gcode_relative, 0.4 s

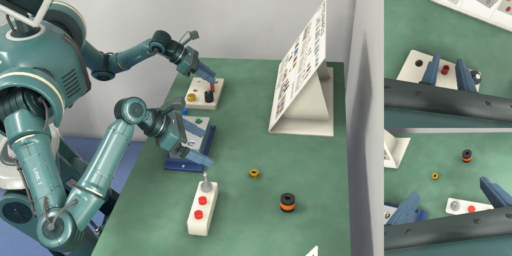R 467 -265 1035, 76 9 -64, 11 -99 0, 110. L 516 251 932, 76 -9 -65, -12 -99 0, 29. Base. Camera 460 -1263 1799, -1 82 -58, 100 -4 -8

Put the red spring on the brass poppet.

T2 G91 G1 X-0.4 Y-1.4 Z-21.3
